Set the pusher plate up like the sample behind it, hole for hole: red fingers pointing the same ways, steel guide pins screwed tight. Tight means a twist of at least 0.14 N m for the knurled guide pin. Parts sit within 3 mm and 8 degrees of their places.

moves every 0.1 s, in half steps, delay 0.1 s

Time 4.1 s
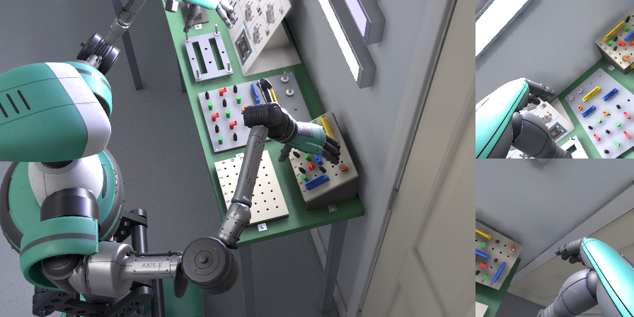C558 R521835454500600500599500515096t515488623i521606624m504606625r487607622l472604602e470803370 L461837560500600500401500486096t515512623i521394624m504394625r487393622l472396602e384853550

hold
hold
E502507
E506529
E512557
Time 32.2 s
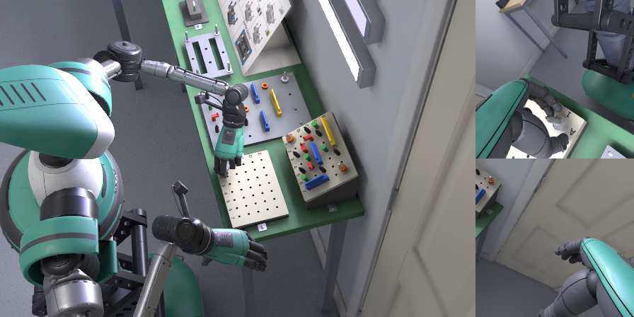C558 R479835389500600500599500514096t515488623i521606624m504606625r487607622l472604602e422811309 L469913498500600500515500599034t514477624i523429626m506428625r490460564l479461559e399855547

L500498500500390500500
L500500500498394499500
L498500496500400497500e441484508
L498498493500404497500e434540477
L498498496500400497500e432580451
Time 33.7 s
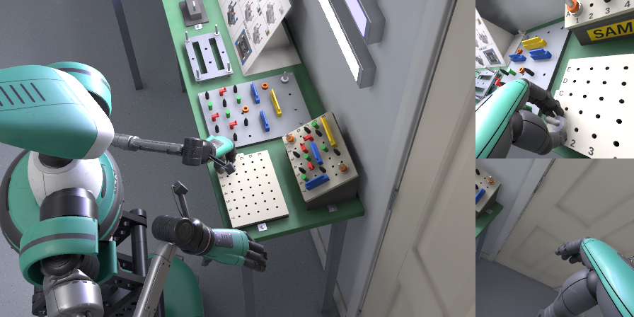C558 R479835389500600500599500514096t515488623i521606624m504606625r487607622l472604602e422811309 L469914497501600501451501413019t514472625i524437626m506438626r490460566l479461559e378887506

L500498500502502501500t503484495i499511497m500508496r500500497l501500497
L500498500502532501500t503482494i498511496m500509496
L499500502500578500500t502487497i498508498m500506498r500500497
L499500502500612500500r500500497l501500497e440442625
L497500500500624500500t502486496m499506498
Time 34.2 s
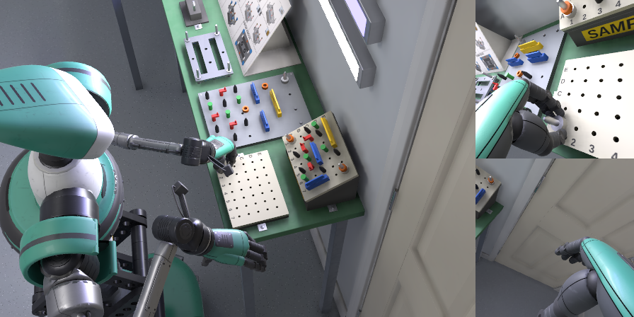C558 R479835389500600500599500514096t515488623i521606624m504606625r487607622l472604602e422811309 L469914498500600502434501425016t515470624i524440626m507438625r490460563l479461557e375885512

L496500502498626499500t501484495i499510497m499507497r500500497
L497500500497624500500t501482494i498511496m499508496r500500497l500500498
L497500500497618500500
L499500502497608500500r500499498l500499498
L498500503497600500500t501483495
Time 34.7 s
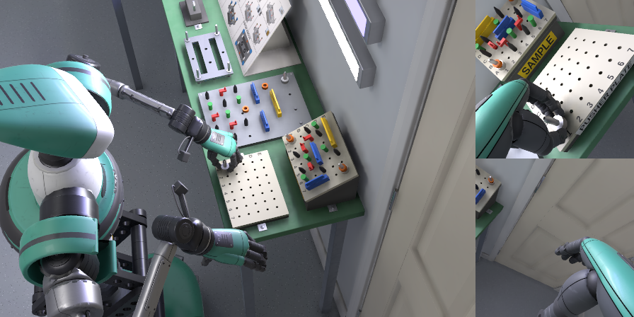C558 R479835389500600500599500514096t515488623i521606624m504606625r487607622l472604602e422811309 L469914497501600501403501522016t515470624i524439626m506438625r490460559l479461553e371860545

L499500504498596499500
L499500504498592499500r499499499l500499499
L499500504499598502500
L500500503499610502500
L500500503497622500500t501484495r500499499l500499499
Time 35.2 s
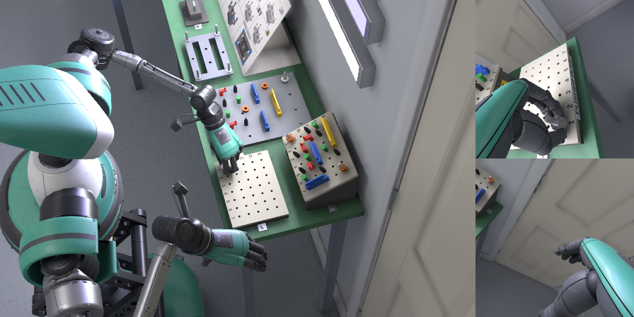C558 R479835389500600500599500514096t515488623i521606624m504606625r487607622l472604602e422811309 L469914498501600500452500588016t515469624i524439626m505438625r490459557l479459552e384850552

L502500501497626500500
L502500501499626502500e608522454
L502500501502626501500r500498499
L502498501502606501500t500491497i499507498m500505498r500499500
L502498501502562501500t500499500i500501500m500501500r500501500
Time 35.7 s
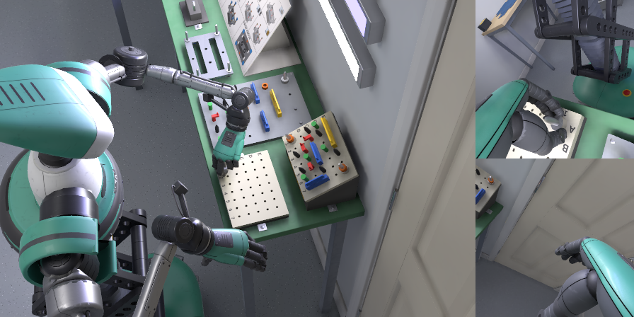C558 R479835389500600500599500514096t515488623i521606624m504606625r487607622l472604602e422811309 L469914498500600498554501584016t515469624i524439626m505438625r490458556l478458551e408858542

Lt500501500i500499500m500499500
Lt500501500i500498500m500498500r500501500
Lt500502500i500498500m500498500
L500500500t500502500i500498500m500498500
Lt500507500i499491499m500492500r500500503l500500502
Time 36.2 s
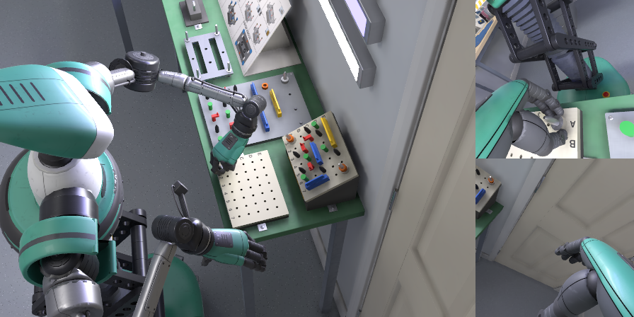C558 R479835389500600500599500514096t515488623i521606624m504606625r487607622l472604602e422811309 L469914498499600499575501567021t515471624i524436626m505435625r490459556l478458551e414858539

Lt500506500i500493499r500501503l500501503
Lm501495500r500501507l501502506
L500498500500484500500m501499500l500501503
L498494499500444500500r500501504
L497492500500408500500r500500502l500500502
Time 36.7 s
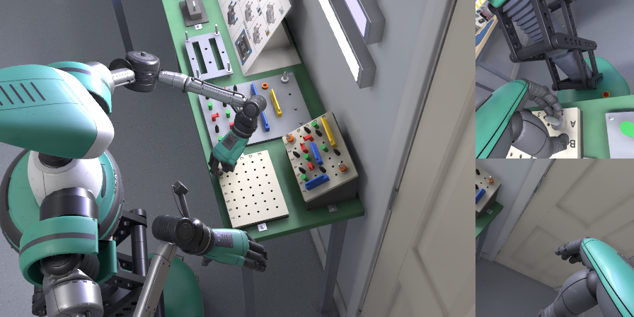C558 R479835389500600500599500514096t515488623i521606624m504606625r487607622l472604602e422811309 L469914498499600499572501569034t515478624i524429625m506428625r490460562l479460556e413858539

L496494502500392500500r500500502e412482549
L499496502500388500500
L499498502498386499500r500500502l500500502
L500498500498388499500
L499500502500392500500
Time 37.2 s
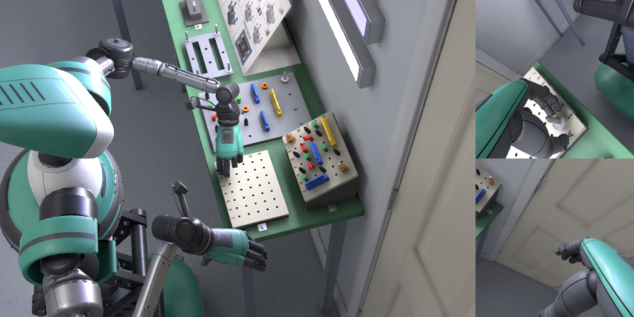C558 R479835389500600500599500514096t515488623i521606624m504606625r487607622l472604602e422811309 L469913498500600500491500600035t515478624i524428625m506428625r490460565l478460558e393853549

L498500499500396500500l501501501e440460522
L498498496500400497500e436502499
L498498493500400497500e430554467
L500498497500394497500e430590439
L502498501501388498500t500498500i500502500m500502500
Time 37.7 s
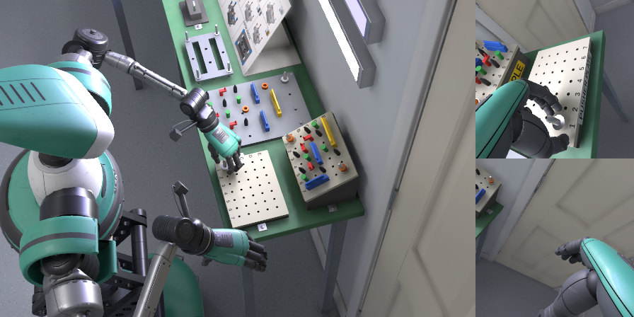C558 R479835389500600500599500514096t515488623i521606624m504606625r487607622l472604602e422811309 L468913497500600500417500555035t515478624i524428625m506428625r490460566l479461560e376851551

L503500502503386500500t500495500i500505500m500505500
L503502500503386500500m500505500
L501504498503386500500t500495500i500505500m500505500
L501504498503386500500t500496500i500505500m500505500
L502502497504388501500t500496500i500505500m500505500
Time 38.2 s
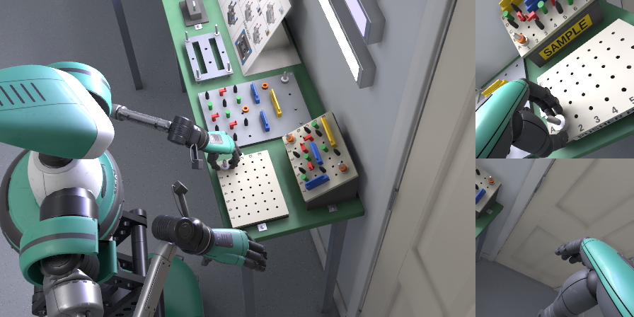C558 R479835389500600500599500514096t515488623i521606624m504606625r487607622l472604602e422811309 L469914498501600500408501462025t515473624i524433625m506434625r490460566l479461560e369877525

L502500497504392501500t500496500i500505500m500505500
L502498497502428501500t500501500i500501500m500505500
Lt501496499i499502499m500502499
L500500500502498501500t502489497i499505498m499505497r500500498l500499498
L498500499502510501500t503482495i499507498m499508496r500500497l500500497e498496516
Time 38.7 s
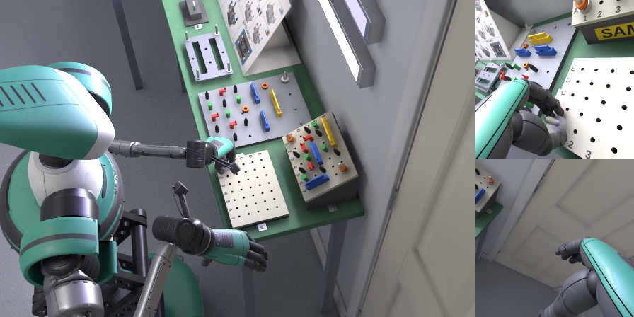C558 R479835389500600500599500514096t515488623i521606624m504606625r487607622l472604602e422811309 L469914497501600501455501411019t514472625i524438625m507438626r490460566l479461560e378888502

L499500502502546501500t502482495i499507498
L499500502500590500500t501488497i499505499m500506498r500500497l501500497
L498500503500616500500t501488496i499506498m500506497r500500497e441438631
L498500503498624499500t500486496m500507497l501499498
L499500502498626499500t500484495i498508497r500500497l500500498
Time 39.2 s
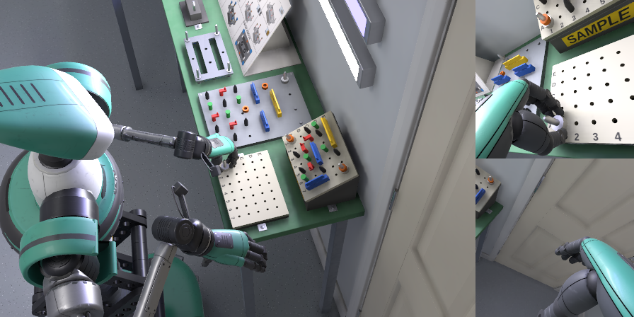C558 R479835389500600500599500514096t515488623i521606624m504606625r487607622l472604602e422811309 L469914497500600502416501445017t516470624i524438625m506438625r490460562l479461555e371881518

L497500500498624499500m500508497l500500498
L497500500497616500500t499484495r500500497l500500498
L499500502497606500500l500499498
L499498502497602500500e560412563
L499500504497602500500r499499499e566438538
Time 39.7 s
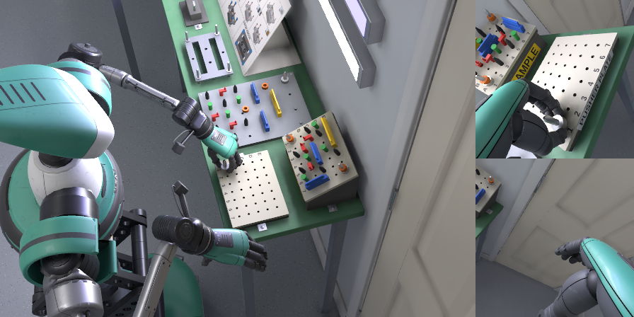C558 R479835389500600500599500514096t515488623i521606624m504606625r487607622l472604602e422811309 L469914497501600501410500544016t515469624i523438625m506438625r491460558l479460552e374855549

L499500504497604500500
L500500503497610500500l500499499
L502500501497620500500i499510497m500509496r500499499
L502500501497626500500
L500500500498626499500
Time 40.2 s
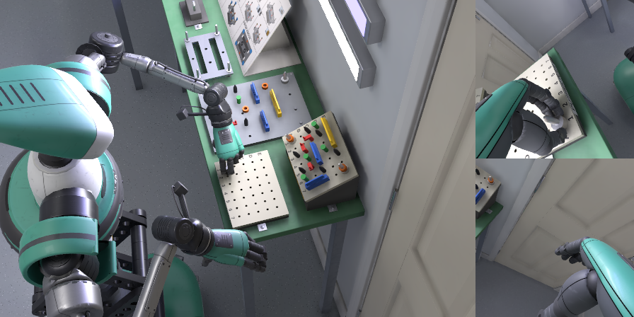C558 R479835389500600500599500514096t515488623i521606624m504606625r487607622l472604602e422811309 L469914498500600500483500599016t515469624i524438625m506438625r490459557l478459551e391853550

L500500500500626500500t499485495r500498499
L500498500502618501500t499489497i499507498m500507497r500499499
L500498500502578501500t500496499i500502499m500502499r499500500
L500498500502534501500t501500500i500499500m500499500r500501501
L500500500502508501500t501501500i500498500m500498500
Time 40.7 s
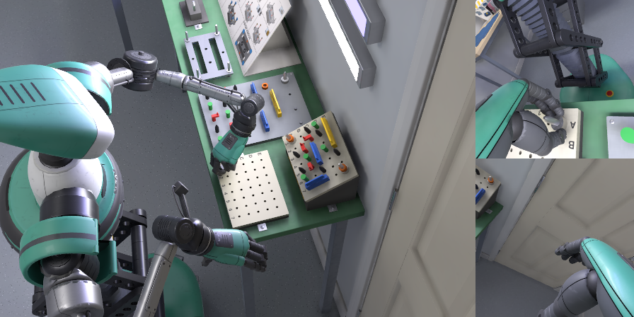C558 R479835389500600500599500514096t515488623i521606624m504606625r487607622l472604602e422811309 L469914498500600499572501569017t514470624i525438625m506438625r490458556l478458551e413858539

Lt500501500i500498500m500498500
L500500500t500502500i500497500m500498500
Lt500506500i500494500m500494500r500500501l500501501
Lt500507500i499494500m500493500r500501504l501503503
Lt500505500i499495500m500495500r500501503l500502505
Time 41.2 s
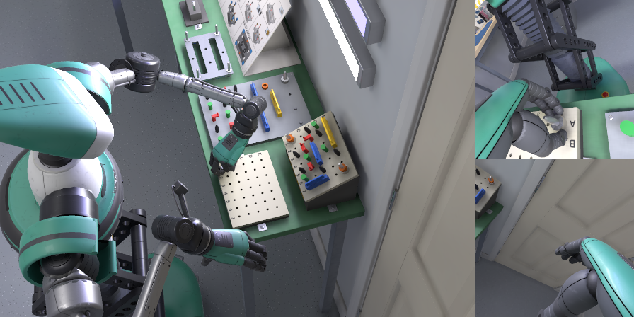C558 R479835389500600500599500514096t515488623i521606624m504606625r487607622l472604602e422811309 L469914498499600500575501566024t515473624i525434625m506434625r490459557l478459551e414858538

L500498500500490500500r500501506
L499494502500452500500r500500505l500500502
L499490502500414500500l501500502e436490541
L498492503500392500500r500500502
L497496500498388499500r500500502l500500502
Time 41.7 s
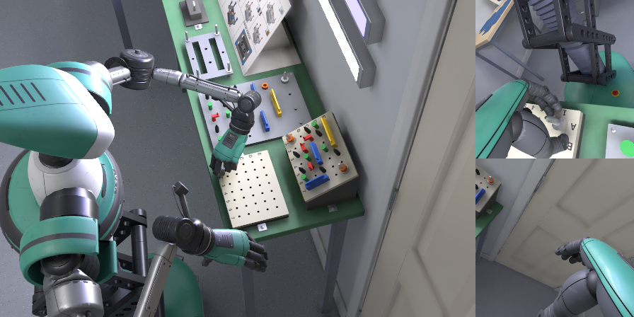C558 R479835389500600500599500514096t515488623i521606624m504606625r487607622l472604602e422811309 L469913498499600500552500586034t515478624i524429625m506429625r490460564l479461556e408857542

L497498500498386499500l500500502
L498498499498388499500
L500498500500392500500l500500502
L498498499500396500500l500500501
L500498497500398497500e438490505
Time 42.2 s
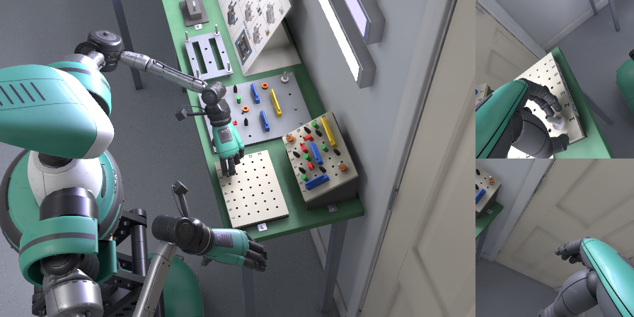C558 R479835389500600500599500514096t515488623i521606624m504606625r487607622l472604602e422811309 L469913498500600500459500591034t515478624i524429625m506429625r490460566l479461559e386849553

L499498494500400497500e428546473
L498500496500396497500e428586443
L500498500501390498500t500499500m500501500
L502500501501386498500t500495500i500504500m500505500
L503502502503384500500
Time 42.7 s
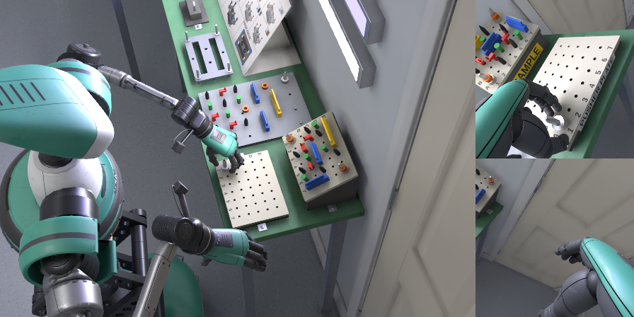C558 R479835389500600500599500514096t515488623i521606624m504606625r487607622l472604602e422811309 L468913497500600500403500525034t515478624i524429625m506429625r490460566l479461560e371860545

L503504500503386500500t500496500i500504500m500505500
L503504500503386500500t500496500i500504500m500505500
L501502498503386500500t500496500i500504500m500505500
L501500498504388501500t500496500i500504500m500505500
L502498497504420501500t500501500i500504500m500505500
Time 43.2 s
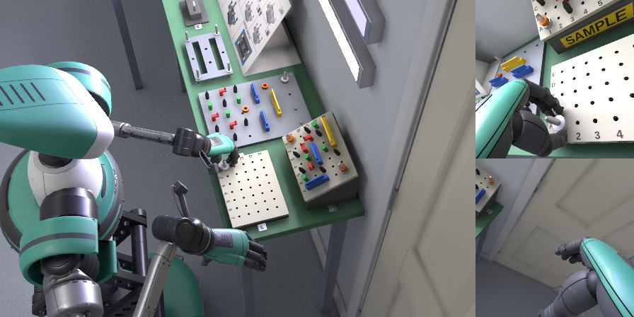C558 R479835389500600500599500514096t515488623i521606624m504606625r487607622l472604602e422811309 L469914498501600500427501432021t515472624i524435625m506437625r490460566l479461560e372884513

L502498497502464501500i500504500m500505500
Li500505500m500501499
L498500499500504500500t501497500i500501500m500503499
L498500499500538500500t502489498i499502499m500505497r500500498l500500499e478488546
L498500499502584501500t502485496i499504498m500508497r500500497l501500497
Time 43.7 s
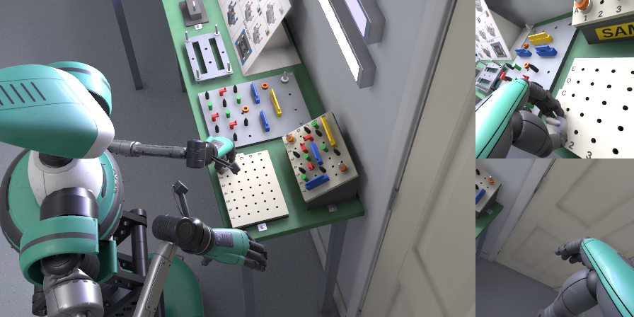C558 R479835389500600500599500514096t515488623i521606624m504606625r487607622l472604602e422811309 L469914498501600501454502411019t514473624i524439626m506439626r490460566l479461560e378887502

L497500500500614500500t501487497i499506498
L499500502498624499500t500487496m500508497r500500497l501499497e450420641
L499500502498626499500t499486496i499508498r500500497l501500497
L497500500498624499500t499484495i498509497m500510496
L498500499497618500500r500500497l500500498
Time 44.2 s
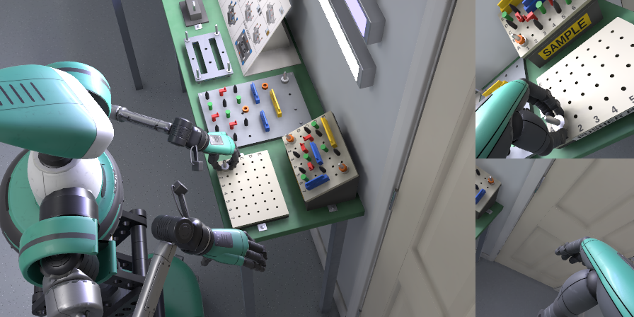C558 R479835389500600500599500514096t515488623i521606624m504606625r487607622l472604602e422811309 L469914498501600502402501483016t516470624i524438625m506439626r490460562l479460556e368872532

L497500500497608500500l500500498
L497500500497602500500r500500497
L498500503497600500500i499508497l500499498e567434541
L499500504499602502500
L499500504499608502500r499499499
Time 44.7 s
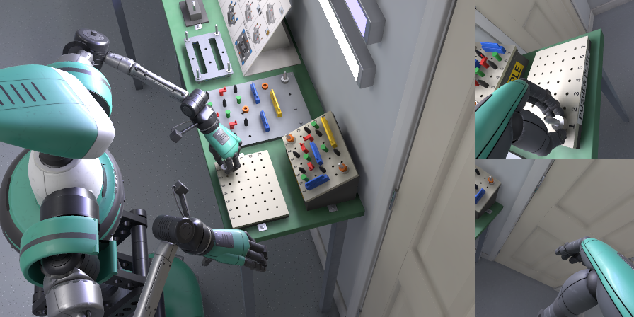C558 R479835389500600500599500514096t515488623i521606624m504606625r487607622l472604602e422811309 L469914498501600500429500570016t514470624i524439625m507439626r491460558l479461553e380848553

L499500502497618500500
L499500502497626500500m499511495l500499499
L499500502499628502500r500499499
L500500500500626500500
L502500501500622500500t501488496i499507498m499509496
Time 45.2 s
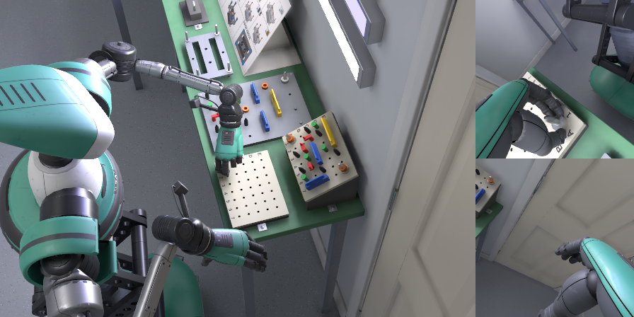C558 R479835389500600500599500514096t515488623i521606624m504606625r487607622l472604602e422811309 L469914498500600499523501597016t514469624i524438625m506439626r490459557l478459551e400857546

L500498503502586501500t501495499i499503500m500504499
L500498503502540501500t500501500i500499500m500499500r500501501
L499500502502510501500i500499500
Lt500501500i500498500m500498500
Lt500502500i500498500m500498500
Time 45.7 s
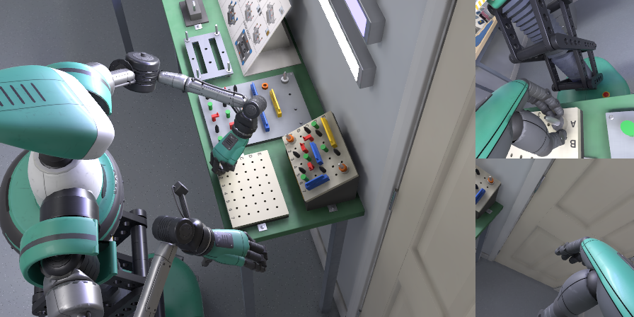C558 R479835389500600500599500514096t515488623i521606624m504606625r487607622l472604602e422811309 L469914498499600499575501566019t514471624i524437625m506437626r490460557l478459551e414858538

Lt500504500i500496500m500495500l500500501
Lt500507500i500494500m501490499r500500502l500500503
Lt501505500r500499505l500501503
L500498500i500496500m500496499r500500505l501502505
L500496500500468500500m500501500l500501503e479494517
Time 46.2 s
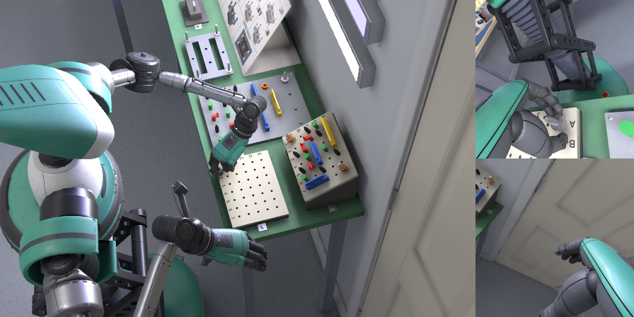C558 R479835389500600500599500514096t515488623i521606624m504606625r487607622l472604602e422811309 L469914498499600500575501566033t514477624i524431625m507428626r490460559l478459553e414858538

L500490500500426500500r500500502l500500503
L499490502500398500500r500500502l500500502
L497494500498388499500
L497498500498386499500r500500502l500500502
L499498502498386499500r500500502
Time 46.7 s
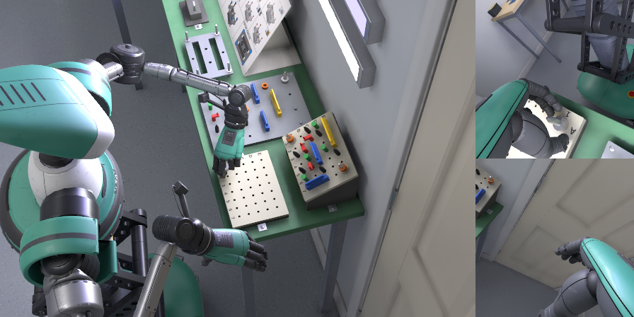C558 R479835389500600500599500514096t515488623i521606624m504606625r487607622l472604602e422811309 L469913498499600500523500597034t515478624i524429625m507429626r490460564l478460558e401856546

L500498500500390500500l500500501
L500500500501394498500l501501501
L500500497500398497500e441470515
L498498493498400496500e433522486
L499498494498396499500e428570455
